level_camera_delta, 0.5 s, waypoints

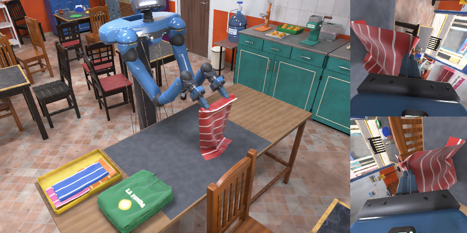R 156 827 1319, 52 62 -59, -40 79 47, 2. L 290 828 1436, 52 62 -60, 40 -79 -47, 2. Base. Camera 1981, -2 56 83, 100 3 0

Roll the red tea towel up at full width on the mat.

R464552540509500508499 L465551540509500507498 B500500500
